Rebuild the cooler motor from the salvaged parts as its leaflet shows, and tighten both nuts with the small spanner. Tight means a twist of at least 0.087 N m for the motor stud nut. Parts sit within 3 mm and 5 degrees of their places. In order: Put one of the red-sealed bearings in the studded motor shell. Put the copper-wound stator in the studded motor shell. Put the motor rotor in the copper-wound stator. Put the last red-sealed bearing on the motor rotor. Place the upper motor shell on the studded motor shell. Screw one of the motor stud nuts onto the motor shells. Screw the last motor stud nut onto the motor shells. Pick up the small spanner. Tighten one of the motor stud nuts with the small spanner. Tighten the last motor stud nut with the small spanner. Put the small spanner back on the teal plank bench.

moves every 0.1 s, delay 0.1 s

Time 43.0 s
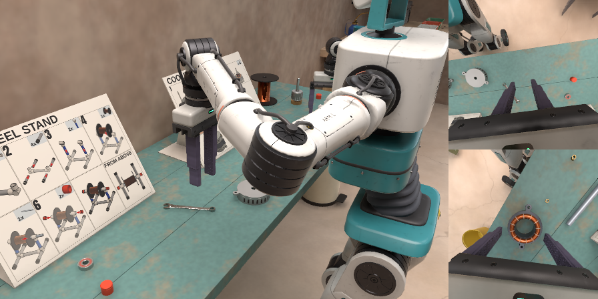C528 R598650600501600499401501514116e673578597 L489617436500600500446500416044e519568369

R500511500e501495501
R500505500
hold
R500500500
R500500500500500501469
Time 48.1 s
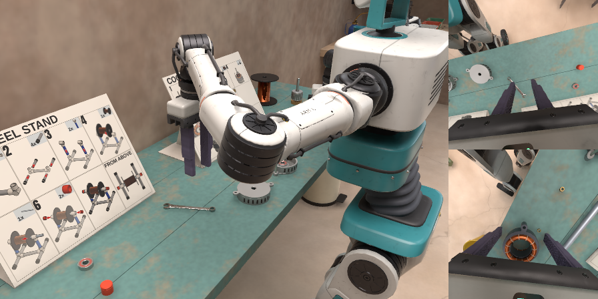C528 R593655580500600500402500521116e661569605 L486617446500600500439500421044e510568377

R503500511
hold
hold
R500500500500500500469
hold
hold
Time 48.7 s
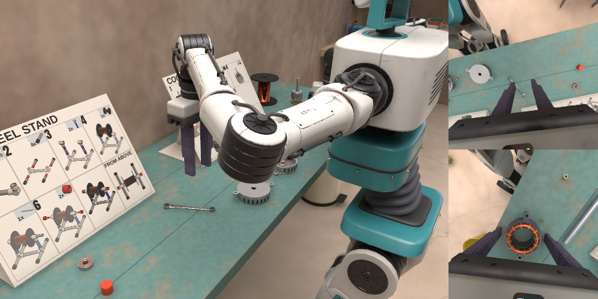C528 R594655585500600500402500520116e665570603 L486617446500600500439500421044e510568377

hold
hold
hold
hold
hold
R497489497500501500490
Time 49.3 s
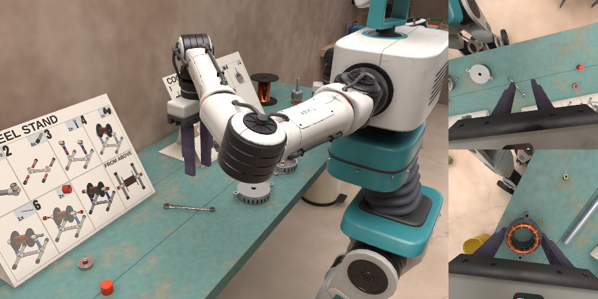C528 R595655585500600500402500521091e665570603 L486617446500600500439500421044e510568377

R494478492
R484471479501503501500
R478468466500505501500
R474470460500505500500
R473472460500505500500
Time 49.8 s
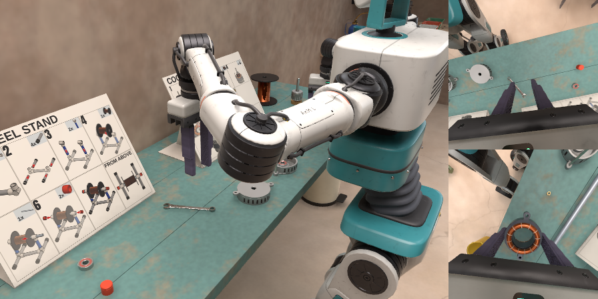C528 R588643574500600500404500527091e656566607 L486617446500600500439500421044e510568377

R474474459500505501500e445477505
R474474460500506501500e445474499
R474475460499506501500e445475493
R473477462499505501500e447477488
R473480464500505501500e450479485
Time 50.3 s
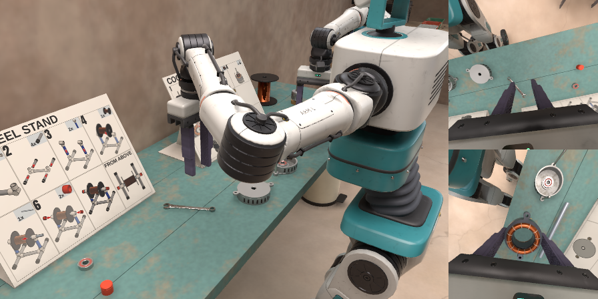C528 R574631552501600500407501537091e625553608 L486617446500600500439500421044e510568377

R471484465500506501500e451482481
R464491466499506501500e450488477
R460497469499505501500e453493476
R466501476499504501500e463498479
R476502484500503501500e476499485
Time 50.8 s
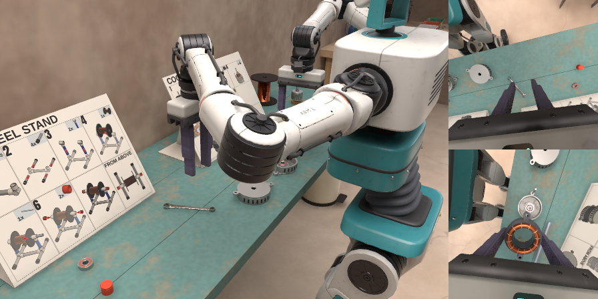C528 R556628534501600500411500546091e597546597 L486617446500600500439500421044e510568377

R488500493e489500493
R496497499e498501499
Re502499501
hold
hold
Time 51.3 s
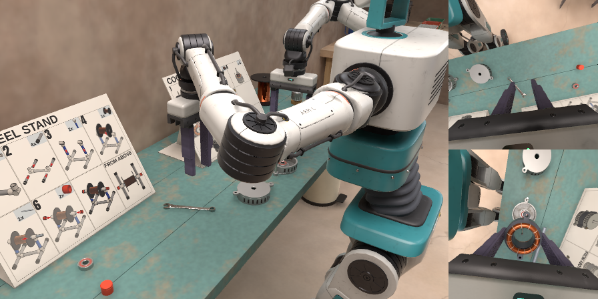C528 R551629532500600500412500548091e590546593 L486617446500600500439500421044e510568377

hold
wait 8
R496496491
R492496482
R489499477499500500500
R490502478
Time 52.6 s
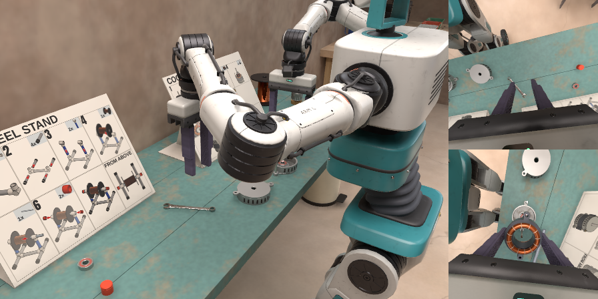C528 R549629528500600500412500548091e587546591 L486617446500600500439500421044e510568377

R494507486
R498509494
R500506499
hold
hold
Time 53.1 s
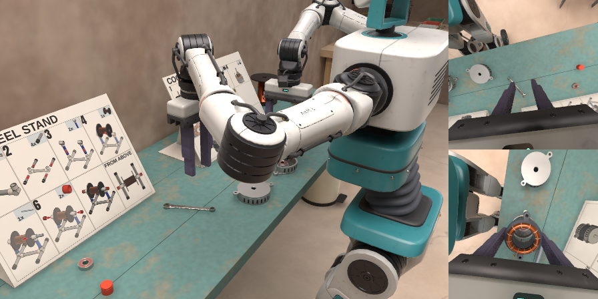C528 R546634522500600499412500548091e581549586 L486617446500600500439500421044e510568377

hold
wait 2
R500498500
R500501501501499500500
R500502501e498499497
R500502500e499499498
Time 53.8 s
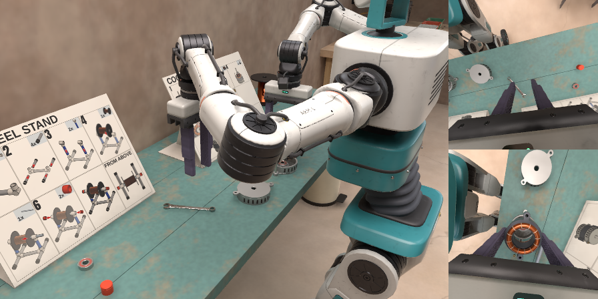C528 R546636522500600500412500547091e580549586 L486617446500600500439500421044e510568377

R500502499e499500499
R500502499e499501499
R500501500e500500500
R500501500e499502499
R500502500e499502500
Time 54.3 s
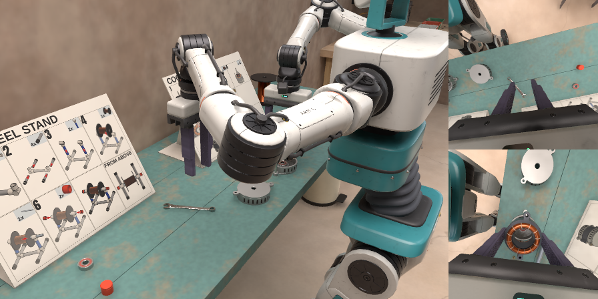C528 R546638522500600500412500547091e580550586 L486617446500600500439500421044e510568377

R501502500e499501499
R501502500e500501500
R500502499e499501499
R500501499e499501499
R500501500e499501499
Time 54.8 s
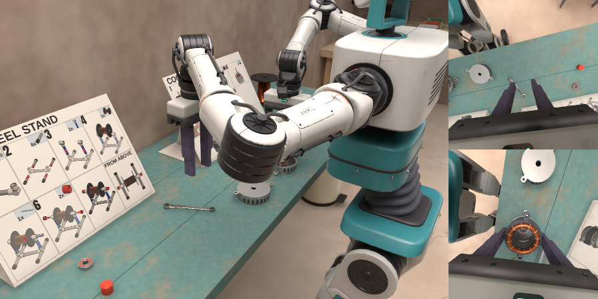C528 R546642522500600500412500547091e579552586 L486617446500600500439500421044e510568377

R501502500e500500500
R501502500
R500501500
R500501500
R500502499
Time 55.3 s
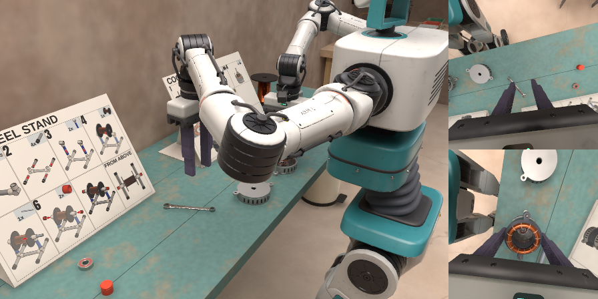C528 R546645522500600500412500547091e578553585 L486617446500600500439500421044e510568377

R500502499
R500501500
R500501500
R501502500
R501502500
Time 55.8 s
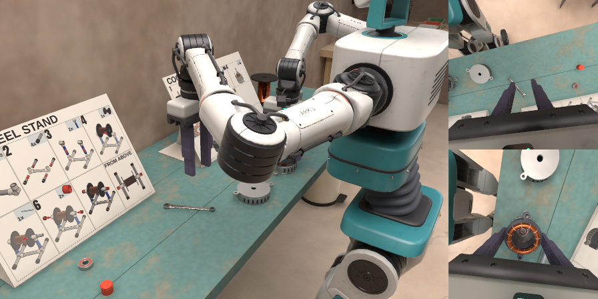C528 R546648522500600500412500547091e577555585 L486617446500600500439500421044e510568377

R500502500
R500501500
R500501500
R500501499
R500500499
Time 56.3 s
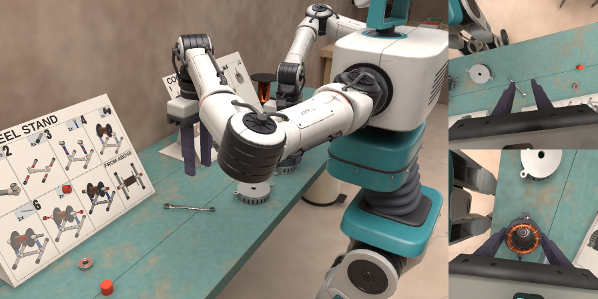C528 R546651522500600500412500547091e577556585 L486617446500600500439500421044e510568377

hold
hold
R500496500
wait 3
R500500500500500500516
hold
R501501500
hold
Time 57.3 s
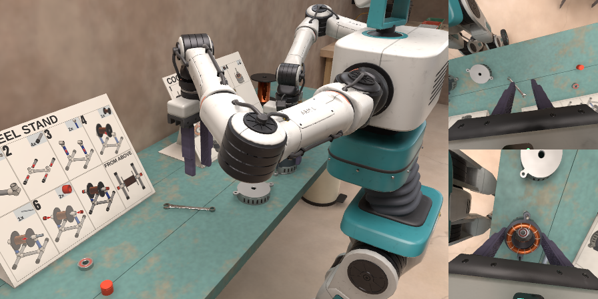C528 R546651522500600500412500547093e577557585 L486617446500600500439500421044e510568377

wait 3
R500500500
hold
hold
R500488500
R500476500500500500460
R501470501500500500460
